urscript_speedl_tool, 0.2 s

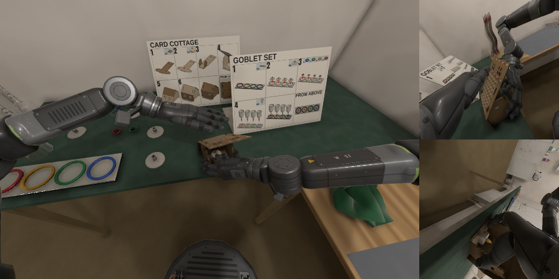R 42 444 284, -25 43 87, -89 26 -38, 92, tips 14 -4 124, 21 87 125, 4 120 123, -12 106 122, -21 39 60. L -41 336 287, 38 91 -17, -92 35 -19, 22, tips 54 -101 80, 22 -126 114, 4 -151 105, -18 -144 98, -40 -122 87. Base. Head 3 40. Camera 473, -1 77 64, 100 1 0

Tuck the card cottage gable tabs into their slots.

speedl(in_tool([0.000, 0.000, 0.000, 0.00, 0.00, 0.00]), a=5) # right
rq_move(0) # right
set_thumb([0.000, 0.000, 0.000]) # right
set_index([0.000, 0.005, -0.003]) # right
set_middle([0.000, 0.000, 0.000]) # right
set_ring([0.000, 0.000, 0.000]) # right
set_little([0.000, 0.000, 0.000]) # right
speedl(in_tool([-0.001, 0.001, 0.002, 0.00, 0.00, 0.00]), a=5) # left
rq_move(209) # left
set_thumb([0.000, 0.000, 0.000]) # left
set_index([-0.003, 0.016, 0.007]) # left
set_middle([0.000, 0.000, 0.000]) # left
set_ring([0.000, 0.000, 0.000]) # left
set_little([0.000, 0.000, 0.000]) # left
set_base([0.000, 0.000, 0.00])
set_head([0.00, 0.00])
